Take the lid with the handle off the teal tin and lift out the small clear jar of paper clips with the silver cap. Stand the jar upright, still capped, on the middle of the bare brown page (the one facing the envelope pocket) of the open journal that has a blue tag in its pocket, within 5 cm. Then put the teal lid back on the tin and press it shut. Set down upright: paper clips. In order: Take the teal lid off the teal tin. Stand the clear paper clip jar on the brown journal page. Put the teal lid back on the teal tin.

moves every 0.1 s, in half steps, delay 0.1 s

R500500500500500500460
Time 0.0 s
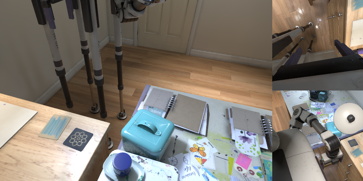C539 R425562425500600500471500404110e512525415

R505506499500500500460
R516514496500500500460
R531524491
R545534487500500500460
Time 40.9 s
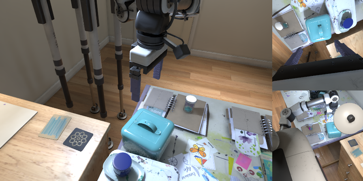C539 R505577346500600499448500415109e543540425

hold
hold
hold
hold
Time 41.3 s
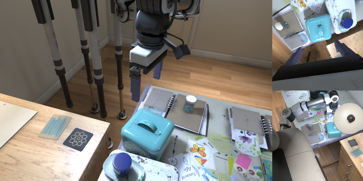C539 R505577346500600500448500415109e543540425

hold
hold
hold
hold
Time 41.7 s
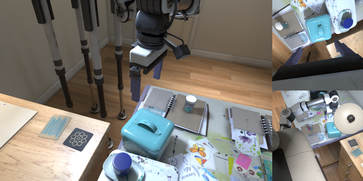C539 R505577346500600500448500415109e543540425

done
